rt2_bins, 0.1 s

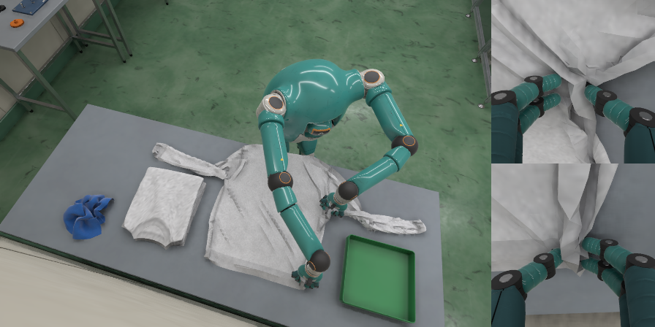R 725 -314 20, 16 -11 -98, 57 82 0, 17, tips 0 -17 146, 12 17 147, -12 16 147. L 485 -76 18, -3 -1 -100, 91 42 -3, 25, tips 0 21 145, 12 -20 146, -12 -21 146. Base. Camera 746 -576 1218, -45 16 -88, 32 95 1

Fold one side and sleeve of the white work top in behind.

0 128 128 128 128 128 128 240 128 130 128 128 128 128 128 127 128 128 128 128 128 127 128 221 128 128 128 128 128 128 128 128 128 128 128 128
